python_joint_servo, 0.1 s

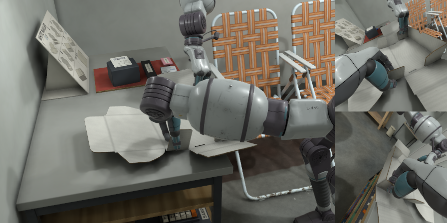R joints 119 52 -121 114 95 -28 -37, 614 -120 859, 17 -2 -98, 5 100 -1, 0, tips 22 47 152, 31 64 154, 6 64 154. L joints 77 30 -49 72 90 -85 -57, 765 125 846, -17 -1 -98, -2 100 -1, 34, tips 21 -30 153, 30 -85 154, 6 -85 154. Torso joints 469. Base. Camera 956 1006 1470, -17 -85 -50, -97 23 -6
right.servo_j([2.070, 0.908, -2.104, 1.993, 1.652, -0.486, -0.650])
right.gripper.move(0.000)
right.move_thumb(0.022, 0.047, 0.152)
right.move_index(0.031, 0.064, 0.154)
right.move_middle(0.006, 0.064, 0.154)
left.servo_j([1.339, 0.518, -0.851, 1.251, 1.573, -1.488, -0.994])
left.gripper.move(0.034)
left.move_thumb(0.021, -0.030, 0.153)
left.move_index(0.030, -0.085, 0.154)
left.move_middle(0.006, -0.085, 0.154)
torso.move(0.469)
base.move(0.000, 0.000, 0.000)

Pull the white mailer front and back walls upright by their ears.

right.servo_j([2.069, 0.908, -2.105, 1.993, 1.651, -0.487, -0.648])
right.move_thumb(0.028, 0.081, 0.136)
right.move_index(0.028, 0.040, 0.142)
right.move_middle(0.007, 0.053, 0.148)
left.servo_j([1.345, 0.512, -0.856, 1.237, 1.573, -1.500, -0.987])
left.move_middle(0.006, -0.085, 0.155)
